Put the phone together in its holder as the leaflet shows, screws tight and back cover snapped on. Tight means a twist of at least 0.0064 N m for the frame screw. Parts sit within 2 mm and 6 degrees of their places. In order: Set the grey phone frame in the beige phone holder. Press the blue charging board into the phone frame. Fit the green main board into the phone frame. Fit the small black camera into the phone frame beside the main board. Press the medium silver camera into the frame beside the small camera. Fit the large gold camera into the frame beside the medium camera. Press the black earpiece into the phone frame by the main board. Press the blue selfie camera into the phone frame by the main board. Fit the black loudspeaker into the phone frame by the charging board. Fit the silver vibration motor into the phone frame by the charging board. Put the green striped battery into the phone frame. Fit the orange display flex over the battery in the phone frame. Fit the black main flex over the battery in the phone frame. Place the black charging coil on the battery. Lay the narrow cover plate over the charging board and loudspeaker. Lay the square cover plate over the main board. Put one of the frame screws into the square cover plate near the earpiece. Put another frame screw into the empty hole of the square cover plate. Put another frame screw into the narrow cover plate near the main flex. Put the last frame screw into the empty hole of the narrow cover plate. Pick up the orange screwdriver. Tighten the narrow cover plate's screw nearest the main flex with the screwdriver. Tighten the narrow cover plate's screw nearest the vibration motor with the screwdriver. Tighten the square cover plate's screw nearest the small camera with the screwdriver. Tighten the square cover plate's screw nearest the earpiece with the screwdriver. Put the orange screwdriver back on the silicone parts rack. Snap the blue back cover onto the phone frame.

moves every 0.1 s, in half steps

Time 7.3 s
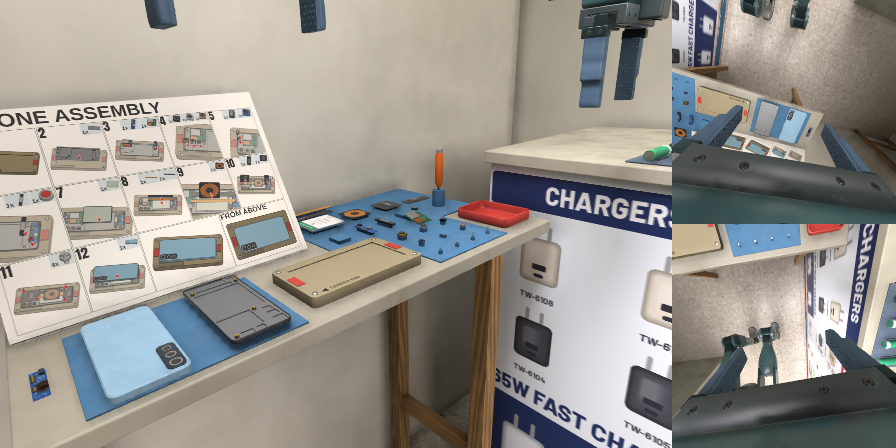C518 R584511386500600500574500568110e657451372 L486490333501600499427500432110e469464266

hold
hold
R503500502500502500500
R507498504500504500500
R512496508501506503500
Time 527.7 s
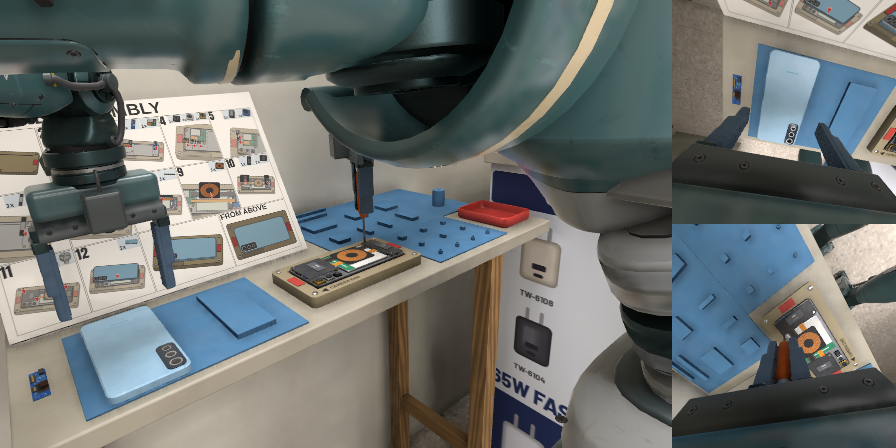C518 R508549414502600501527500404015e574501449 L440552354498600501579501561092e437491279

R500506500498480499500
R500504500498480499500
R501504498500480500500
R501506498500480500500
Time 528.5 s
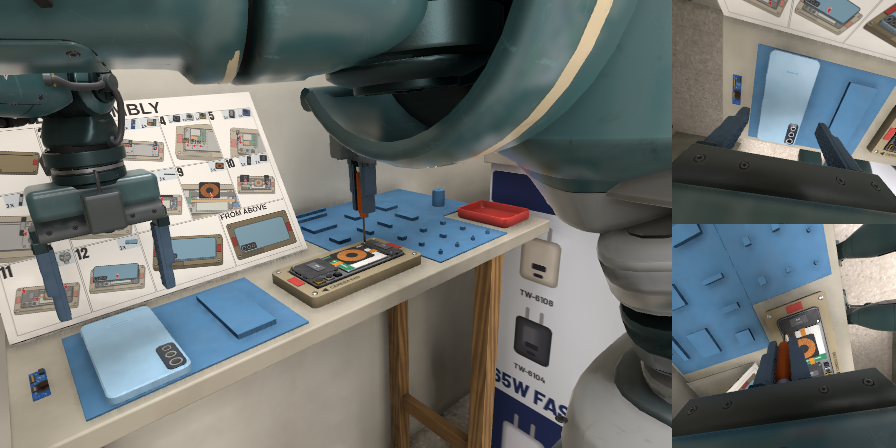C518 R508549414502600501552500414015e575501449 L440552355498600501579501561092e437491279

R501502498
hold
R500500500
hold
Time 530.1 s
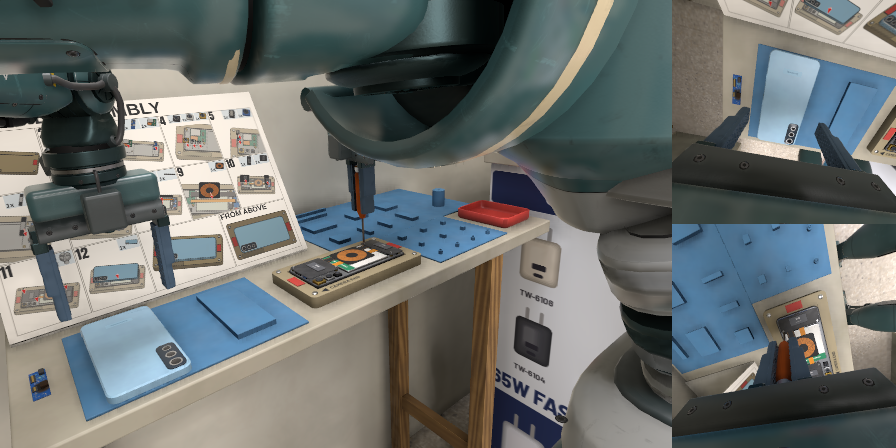C518 R507549414502600501551500414015e574501449 L440552354498600501579500561092e437491279

R500506500500518500500
R500506500500520500500
R500506500500518500500
R500504500500518500500
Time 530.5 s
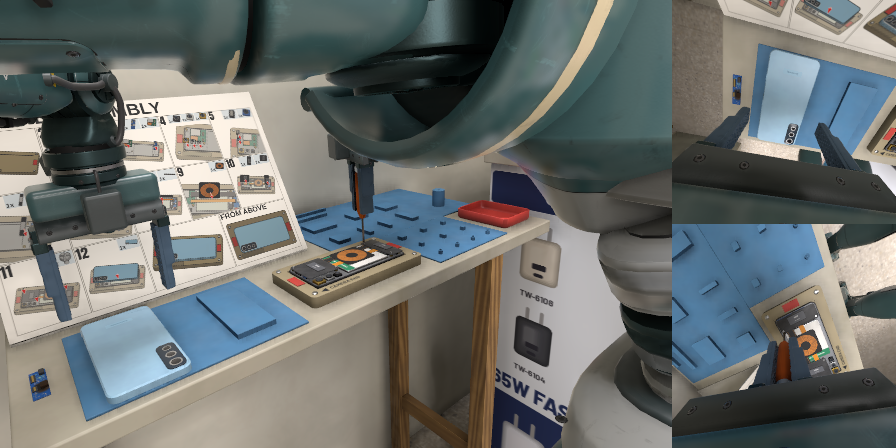C518 R507549414502600501540500408015e574501449 L440552354498600501579500561092e437491279

R500506500500520500500
R500506500500520500500
R500504500500520500500
R500504500500520500500
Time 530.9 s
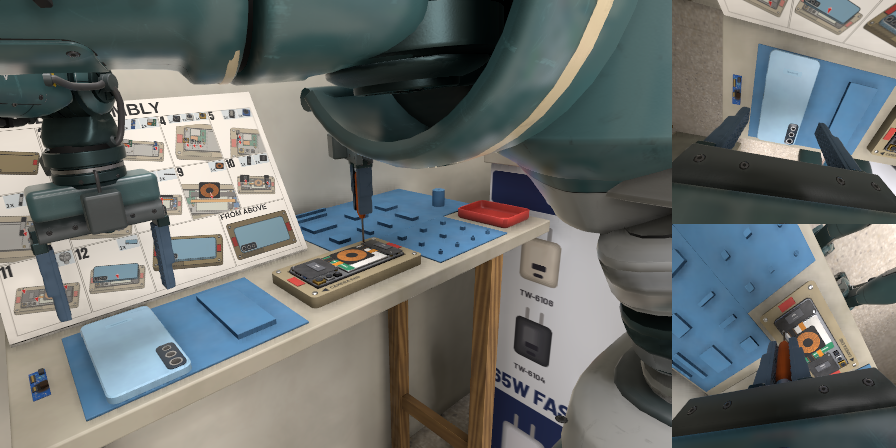C518 R508549414502600501525500403015e574501449 L440552354498600501579500561092e437491279

R500506500498518499500
R501506498500518500500
R501506498500516500500
R502504501
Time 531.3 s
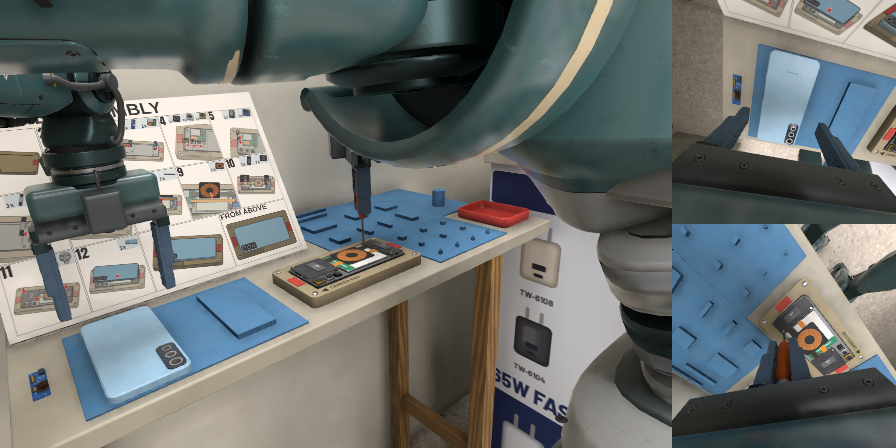C518 R508549414502600501513500401015e574502449 L440552354498600501579500561092e437491279

hold
R502502501
hold
R500500500
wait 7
R497502500
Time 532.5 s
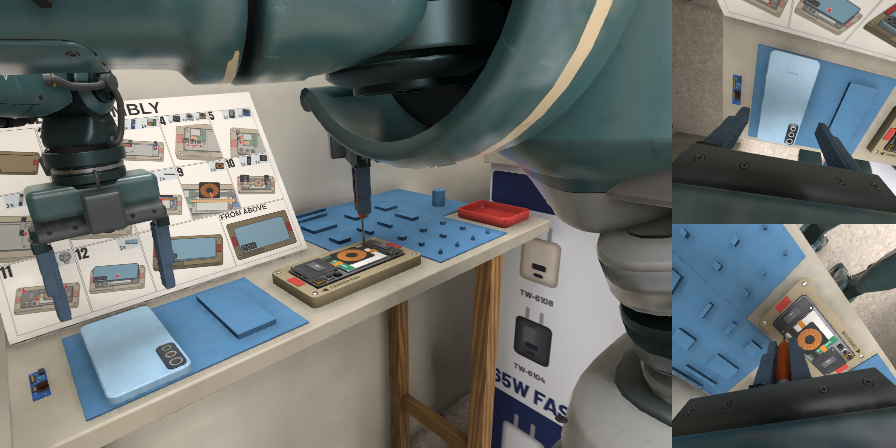C518 R508549414502600500513500401015e574502449 L440552355498600501579500561092e437491279

R497506500
hold
R500506500500496500500
R500506500500488500500
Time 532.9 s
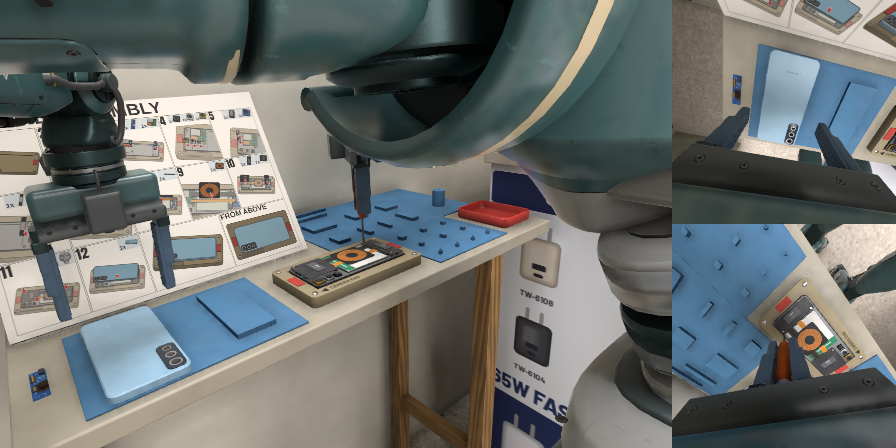C518 R508549414503600500515500401015e574502448 L440552354498600501579501561092e437491279

R500506500500482500500
R500506500500482500500
R500506500500482500500
R502504501499480502500
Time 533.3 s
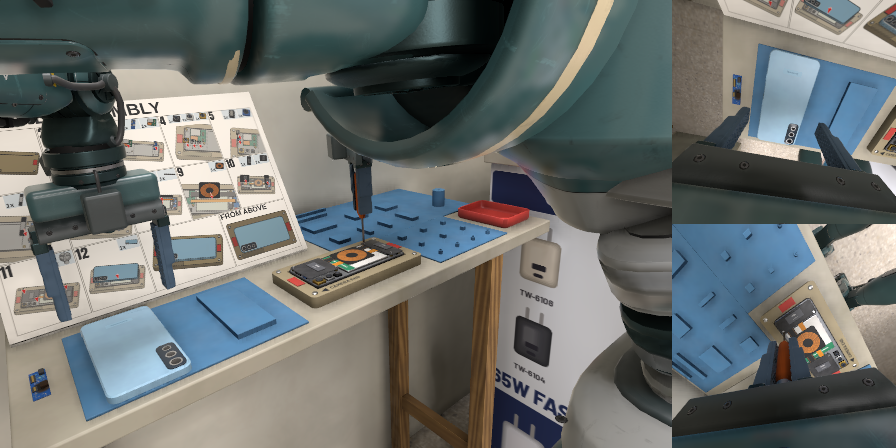C518 R507549414503600501528500404015e574501449 L440552354498600501579500561092e437491279

R502506501499480502500
R500506500500480500500
R500504500501480498500
R500504500500480500500
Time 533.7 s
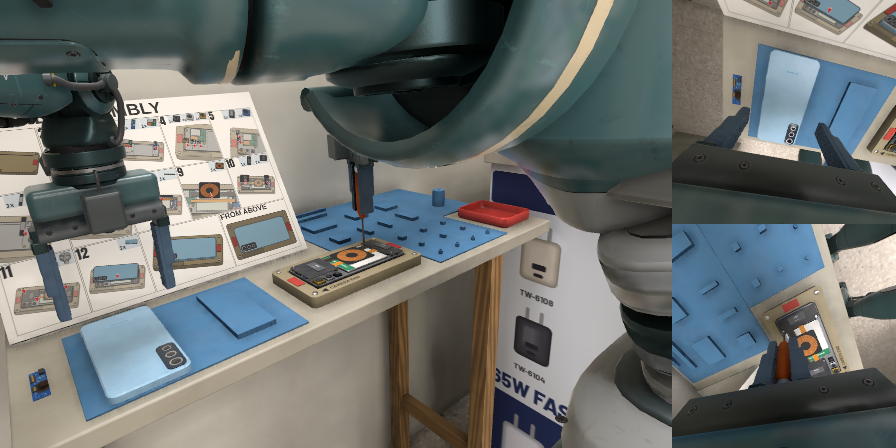C518 R507549414502600501542500409015e574501449 L440552354498600501579500561092e437491279

R500506500500482500500
R500506500500482500500
R500504500500484500500
R502504501
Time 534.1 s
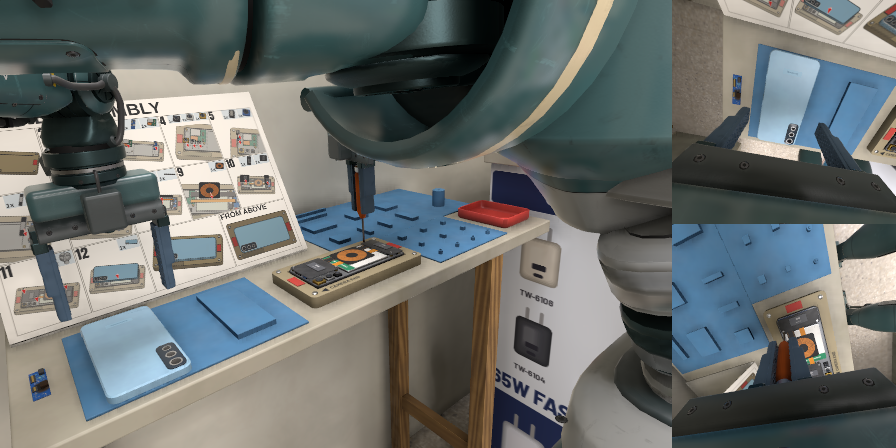C518 R508549414502600502551500414015e574501449 L440552354498600501579500561092e437491279

hold
R500502500
R500500500
R499500502
R498500503
R496500505
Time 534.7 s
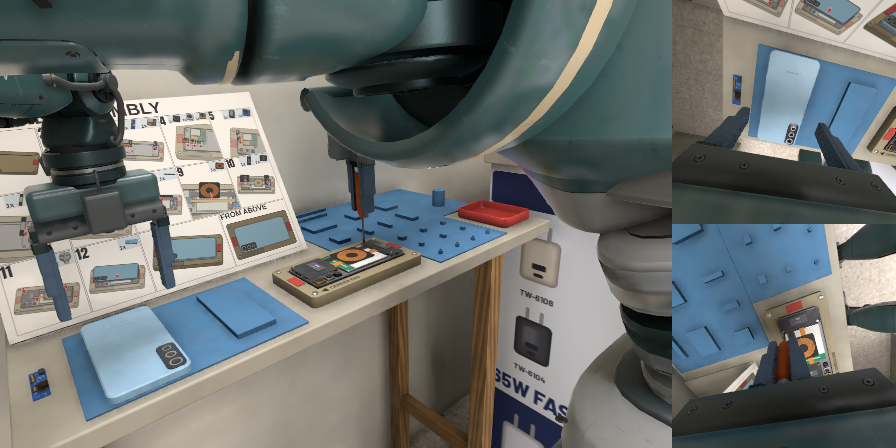C518 R507549414502600501552500415015e574500449 L440552354498600501579500561092e437491279

R498500503
R500498500
hold
hold
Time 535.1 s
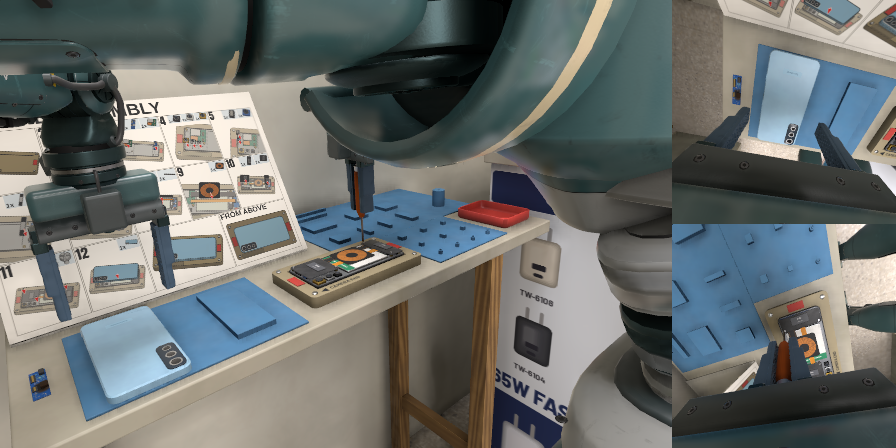C518 R507548414502600501552500415015e574500449 L440552355498600501579500561092e437491279

hold
R500504500
R500506500
R499506502
R499508502500504500500
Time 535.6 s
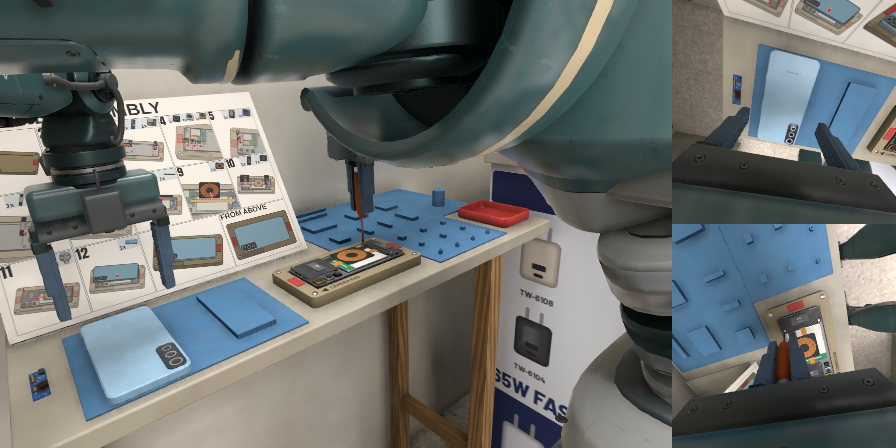C518 R507549414502600501552500415015e574500449 L440552354498600501579500561092e437491279

R499506502500512500500
R500506500500516500500
R500506500500518500500
R500506500500520500500
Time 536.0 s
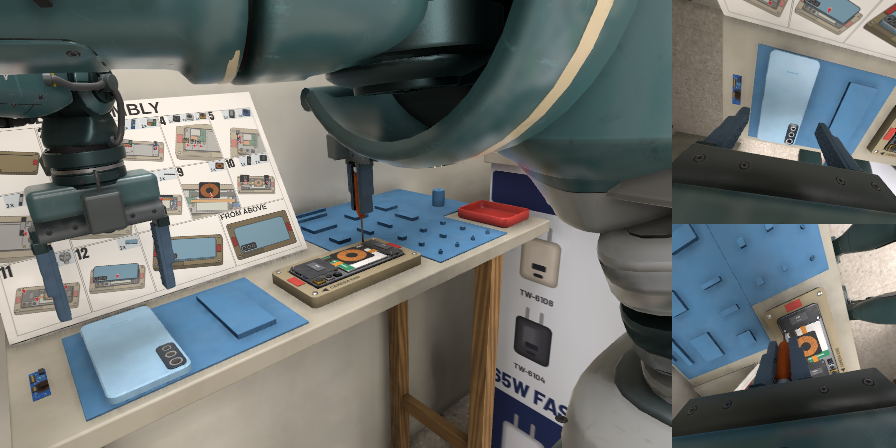C518 R507549414502600501545500411015e574501449 L440552354498600501579500561092e437491279

R500504500500520500500
R500504500500520500500
R500506500500520500500
R500506500500518500500
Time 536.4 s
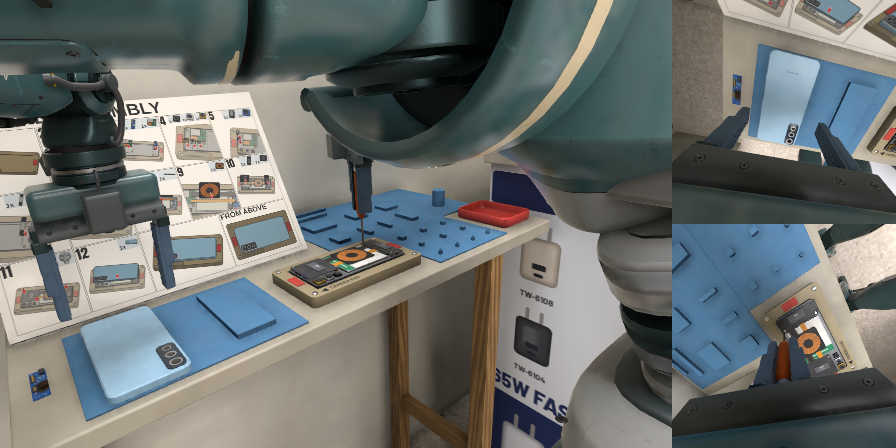C518 R507549415502600501530500405015e574501449 L440552354498600501579500561092e437491279

R500506500500518500500
R500504500500520500500
R500504500500520500500
R500504500500516500500
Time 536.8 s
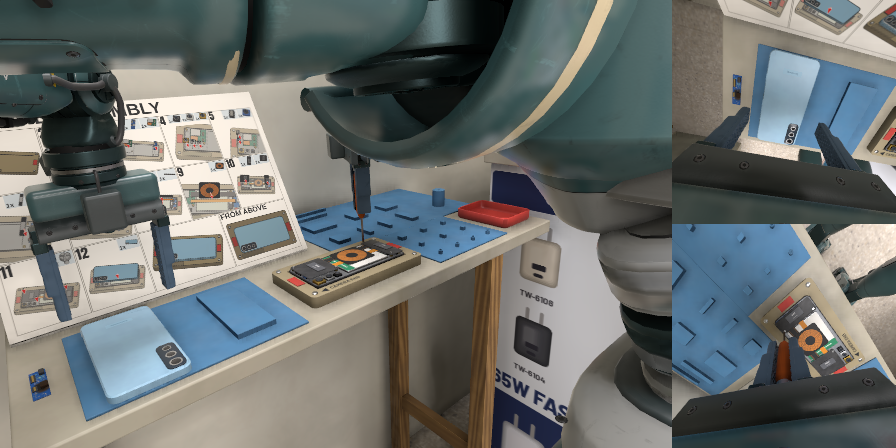C518 R507549415503600500517500401015e574501449 L440552354498600501579500561092e437491279

hold
hold
R500502500
R500500500
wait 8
R499504502
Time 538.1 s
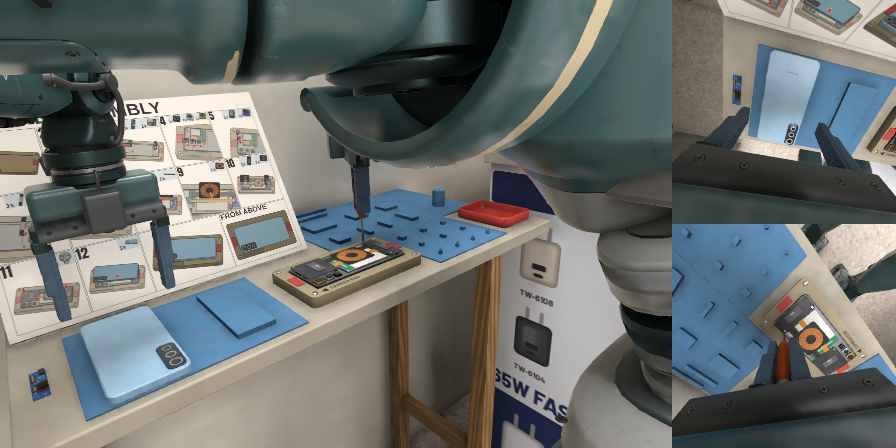C518 R507549415503600500513500401015e574502449 L440552355498600501579500561092e437491279

R500506503
hold
R500506503500496500500
R502506501500488500500
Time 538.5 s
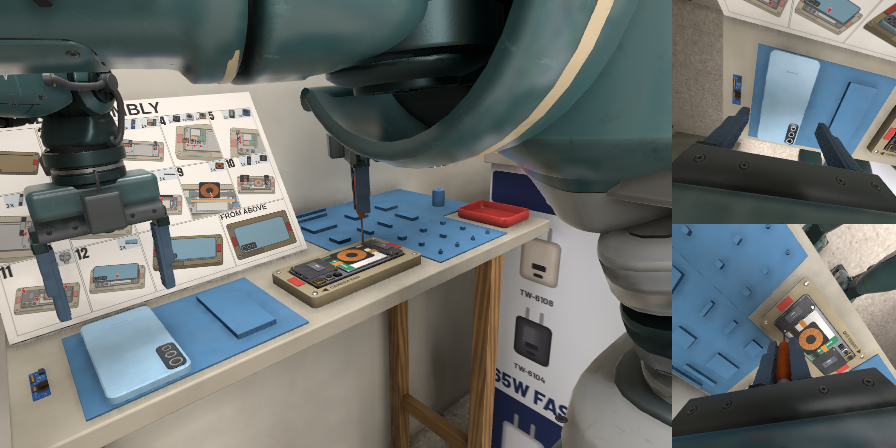C518 R507549415502600500515499401015e574502449 L440552354498600501579500561092e437491279

R503506500502484501500
R503506500502482501500
R500506500501480498500
R500506500500480497500
